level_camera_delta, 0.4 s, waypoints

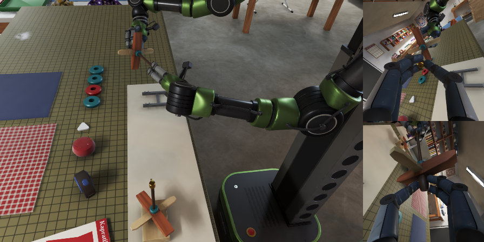R -161 480 877, -10 10 -99, -29 -95 -6, 13, tips 0 -16 145, 12 15 145, -12 13 146. L -64 475 731, -56 3 83, 63 66 41, 1, tips 0 8 145, 12 -9 146, -12 -9 147. Base. Camera 712, 3 70 72, 100 -4 0

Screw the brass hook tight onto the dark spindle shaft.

R500500500500500500487t500516494i500487495m500489496 L498500499430504602499t500492496i500506498m500508497 B501500500
